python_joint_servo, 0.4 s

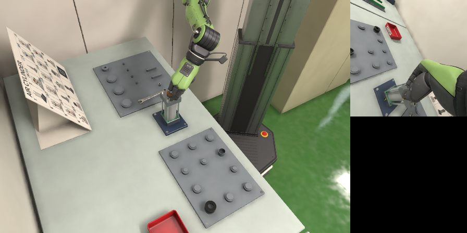R joints -13 32 115 -79 35, 382 -374 159, -16 -20 -97, 90 -44 -5, 9, tips 15 29 125, 16 63 126, 7 44 74, -10 40 66. Torso joints 945. Base. Camera 1085 -334 881, -64 -5 -77, -11 99 3
arm.servo_j([-0.235, 0.560, 2.006, -1.374, 0.612])
arm.gripper.move(0.009)
arm.move_thumb(0.015, 0.029, 0.125)
arm.move_index(0.016, 0.063, 0.126)
arm.move_middle(0.007, 0.044, 0.074)
arm.move_ring(-0.010, 0.040, 0.066)
torso.move(0.945)
base.move(0.000, 0.000, 0.000)

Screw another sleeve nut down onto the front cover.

arm.servo_j([-0.284, 0.602, 2.113, -1.386, 0.637])
arm.move_index(0.016, 0.064, 0.126)
arm.move_middle(0.006, 0.043, 0.074)
